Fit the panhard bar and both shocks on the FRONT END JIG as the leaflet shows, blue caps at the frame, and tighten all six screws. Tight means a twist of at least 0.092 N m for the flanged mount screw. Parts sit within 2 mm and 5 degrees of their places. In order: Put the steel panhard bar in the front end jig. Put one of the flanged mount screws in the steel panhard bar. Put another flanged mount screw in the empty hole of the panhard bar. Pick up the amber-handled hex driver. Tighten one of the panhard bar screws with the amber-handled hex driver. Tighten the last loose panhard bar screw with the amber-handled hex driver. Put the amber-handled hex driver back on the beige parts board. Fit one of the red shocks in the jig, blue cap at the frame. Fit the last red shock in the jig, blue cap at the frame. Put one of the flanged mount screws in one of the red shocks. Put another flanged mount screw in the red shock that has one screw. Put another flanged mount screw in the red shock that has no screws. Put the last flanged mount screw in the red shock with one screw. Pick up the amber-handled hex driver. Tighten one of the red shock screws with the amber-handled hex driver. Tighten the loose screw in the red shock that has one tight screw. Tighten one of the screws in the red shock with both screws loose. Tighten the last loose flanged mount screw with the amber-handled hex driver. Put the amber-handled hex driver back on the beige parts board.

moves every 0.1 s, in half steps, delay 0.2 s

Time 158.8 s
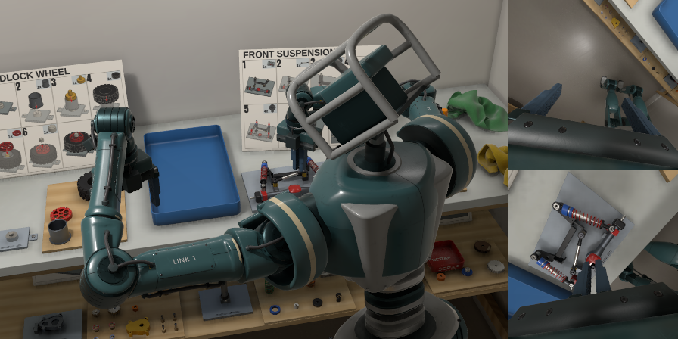C536 R520783647501600503585500447010e596734650 L430730535496600499577504564110e435710469

R424516487
R446518493
R472520497
R491520499500498500500
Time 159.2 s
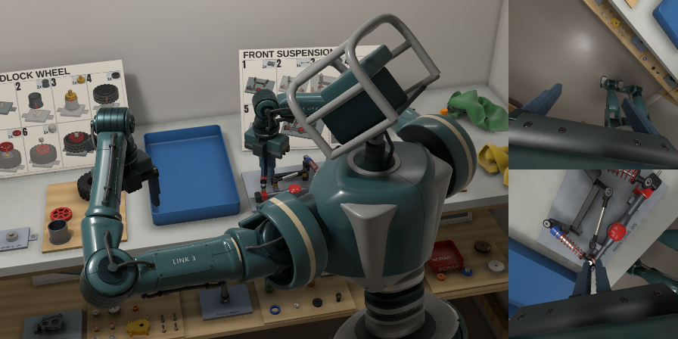C536 R501786643501600503585501447010e575736648 L430730535496600499577504564110e435710469

hold
R500504500
hold
hold
